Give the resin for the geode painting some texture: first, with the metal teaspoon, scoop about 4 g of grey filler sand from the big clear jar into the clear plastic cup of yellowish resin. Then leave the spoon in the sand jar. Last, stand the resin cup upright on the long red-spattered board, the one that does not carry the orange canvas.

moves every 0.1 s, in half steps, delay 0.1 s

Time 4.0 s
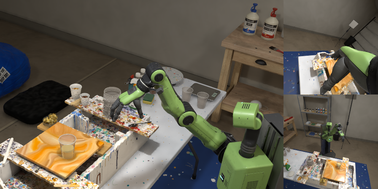C531 R503730582500600500403500476096t515488623i521606624m504606625r487607622e565739609

hold
R500496500
R500490500e500490500
R502478499e496482500
R499468498e495472498
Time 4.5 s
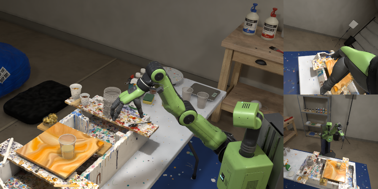C531 R503727583500600500403500476096t515488623i521606624m504606625r487607622e565737609

R499458498e500458500
R500450500e510444502
R500442500e527426507
R500442500e529426506
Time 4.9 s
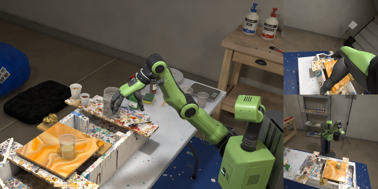C531 R502719582500600500403500476096t515488623i521606624m504606625r487607622e566729609

R502448499e510444502
R499452498e503452501
R496454500e500454500
R497454499e500456500
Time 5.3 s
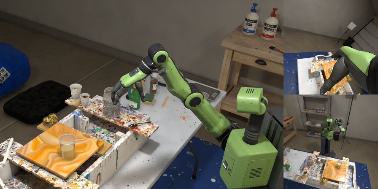C531 R503708582499600500403500476096t515488623i521606624m504606625r487607622e569716610

R500454500e497458499
R500454500e497458499
R499450498e504452500
R499452498e503452501
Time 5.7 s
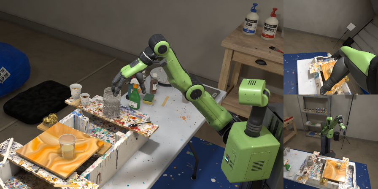C531 R502697582499600500403500476096t515488623i521606624m504606625r487607622e569703610

R502450499e504452500
R500452500e503452501
R500452500e500454500
R498454501e500456500
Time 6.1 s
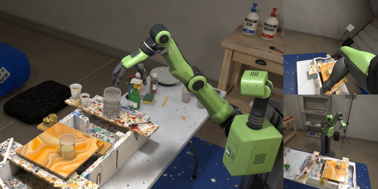C531 R503688582499600500403499476096t515488623i521606624m504606625r487607622e569695610

R497456499e496458500
R499454498e496460500
R499458498e488470497
R500466500e473486493
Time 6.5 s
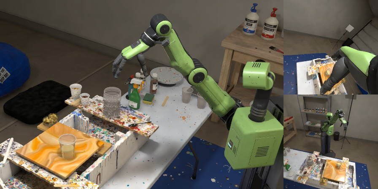C531 R503678582499600500403500476096t515488623i521606624m504606625r487607622e568686610

R500478500e479494497
R498490501e493494499
hold
hold
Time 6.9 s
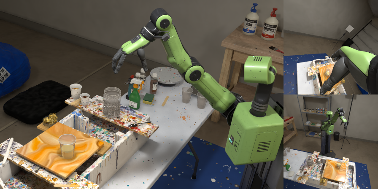C531 R502674582500600500403500476096t515488623i521606624m504606625r487607622e565684609

hold
hold
hold
R500496500
R502488499e502488499
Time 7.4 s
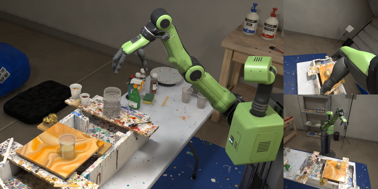C531 R502674582500600500403500476096t515488623i521606624m504606625r487607622e565684609

R502478499e497482499
R499468498e497472499
R499460498e502458499
R500450500e515440504
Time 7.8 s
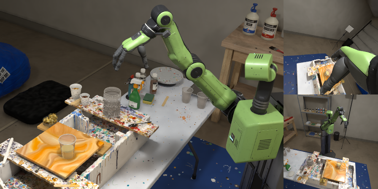C531 R502670582500600500403500476096t515488623i521606624m504606625r487607622e565679609

R502442499e529424506
R503444501e522432505
R502448499e510446502
R497454499e500456500
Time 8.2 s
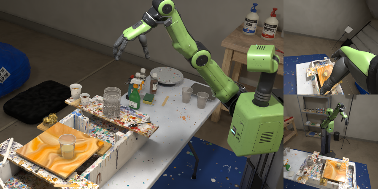C531 R503658583500600501403500476096t515488623i521606624m504606625r487607622e569663610

R496456500e497458499
R497452499e503452501
R500450500e504450500
R502450499e502454499
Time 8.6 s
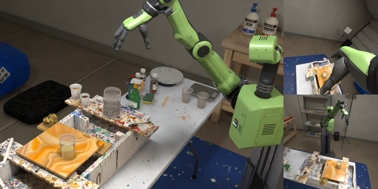C531 R502648582499600500403500476096t515488623i521606624m504606625r487607622e569653610

R502454499e497458499
R499452498e503454501
R497454499e500456500
R500452500e500454500
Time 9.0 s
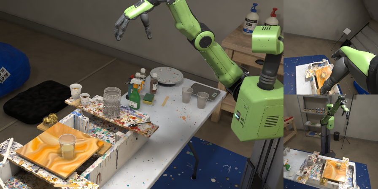C531 R503639582499600500403500476096t515488623i521606624m504606625r487607622e569646610

R500454500e498456501
R500452500e500454500
R500452500e503454501
R499452498e502454499
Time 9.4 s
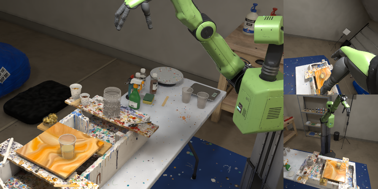C531 R503628583500600500403500476096t515488623i521606624m504606625r487607622e569633610

R499458498e490466498
R500466500e471488494
R500478500e476494496
R497490499e490494498
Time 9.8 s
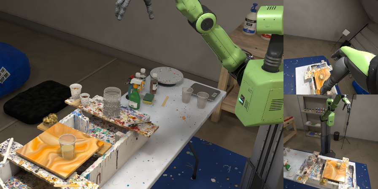C531 R503620582500600500403500476096t515488623i521606624m504606625r487607622e566629609

Re500496500
hold
hold
hold
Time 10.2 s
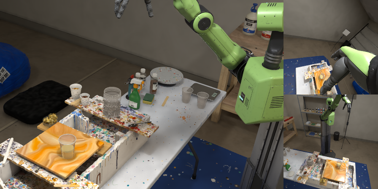C531 R502619582500600500403500476096t515488623i521606624m504606625r487607622e565628609

hold
Rm500498500
Ri498500500m500481499r500489501
Ri496500500m500456485r500458494
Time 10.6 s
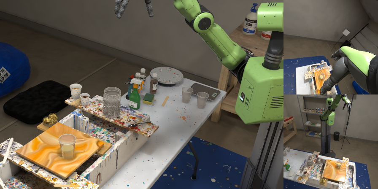C531 R502619582500600500403500476096t515488623i521606624m504600625r487604622e565628609

Ri495500500m502446462r502437467
Rm502461457r503451448
Ri498500500m502484471r502480459
Rr501497481
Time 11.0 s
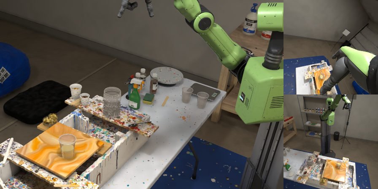C531 R503619582500600500403500476071t515488623i516604624m506544581r490540574e565628609

Rm500499494r500499493
Rt500501500i500499500m500500495r500500495
R489506505498502501500t500509501i500491501
R473518512492508502500t500514501i500488501
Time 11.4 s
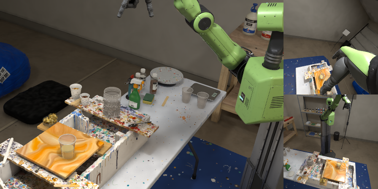C531 R502619582500600500403500476070t515489623i515604624m506544575r490540567e565628609

R451536527487514501500t500514499i500485495
R432554540483518501500t500512493i500486489
R425566548483522501500t500513485i500487483
R431572551483524501500t501510485i501489488
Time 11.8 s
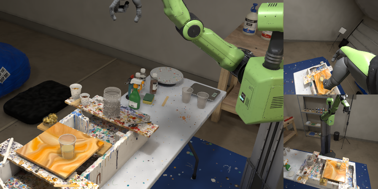C531 R491627588498599490401497486040t515508620i516583617m506544574r490540567e556638611

R443574553485524500500t501511489i501490494
R452578553487524500500t501511495i501490499
R459580554488524499500t501509498i501495500
R462584557488524499500t501506500i501495500
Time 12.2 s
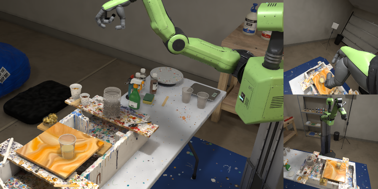C531 R478646600495598479400496507018t517524606i517569608m506544574r490540567e544660618

R467586557490524498500t499498500i500498499r500500499
R472588559493524499500t500503499i501492497m500500497r500500497
R481590559495524498500t500501500i500499500m501500500r500501500
R486590557495524498500t501503500m500500501r500500501
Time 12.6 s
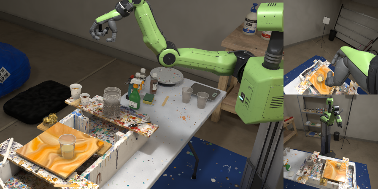C531 R472662610492596475403498523013t517526606i518564606m506544573r490540565e540674623

R493592556496524495500t500503499i500498500m500500501r500500501
R495592557498524495500t500501500i500501501m500500501
R500592557500522496500
R505592555500522496500
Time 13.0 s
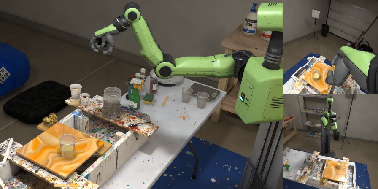C531 R470684624490596474409502541011t517528606i518565608m507543574r490540566e540697632

R512592554500522496500
R514592555502522495500
R518592553504520494500
R521590552504520494500
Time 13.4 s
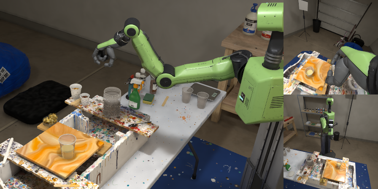C531 R472701634489596476416504554012t517528606i518566608m507543575r490540566e543709639

R524590553504520494500
R528590551504520494500
R530590552506520493500
R532588551506520495500
